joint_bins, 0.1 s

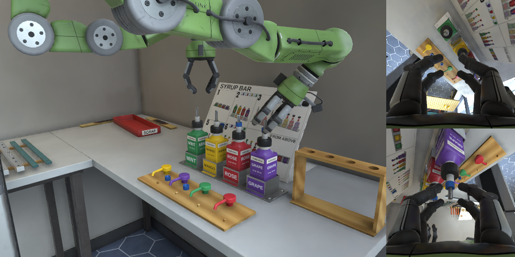R joints 3 39 29 19 149 147 -99, 558 -111 1005, -41 47 -78, -76 -65 0, 28, tips 18 -22 147, 18 22 147, -18 23 147, -18 -22 147. L joints -9 -10 84 39 119 153 -86, 509 115 1081, -3 -5 -100, 84 -53 0, 28, tips 19 22 146, 18 -22 147, -18 -22 147, -18 22 146. Torso joints 834. Base. Camera -41 -700 1220, 51 82 -27, 84 -54 -3

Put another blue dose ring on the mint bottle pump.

128 128 127 128 128 128 128 58 128 128 128 128 128 128 128 128 128 128 128 128 132 117 120 141 142 125 131 56 128 128 128 128 128 128 128 128 128 128 128 128 128 128 128 128
